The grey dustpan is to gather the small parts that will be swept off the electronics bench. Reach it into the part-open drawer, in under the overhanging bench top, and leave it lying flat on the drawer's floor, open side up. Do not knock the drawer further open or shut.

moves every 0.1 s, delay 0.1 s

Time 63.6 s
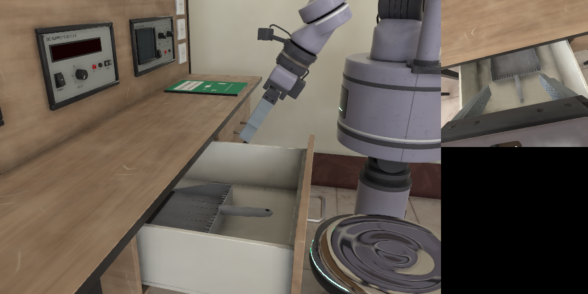C522 R515563433452587513526500597110e584448468

done
